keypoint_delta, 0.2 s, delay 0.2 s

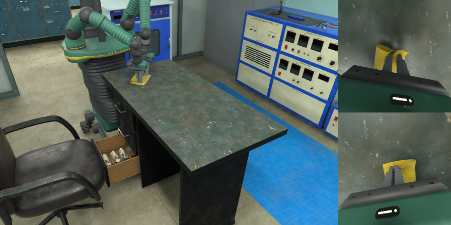R -189 749 1525, 4 98 17, -97 0 23, 5. L -163 749 1634, -4 98 -18, 97 0 -24, 14. Base. Camera 1370, 0 55 84, 100 0 0

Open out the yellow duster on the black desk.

R500474500495500500505500498 L501474501491501502507501498 B500500500
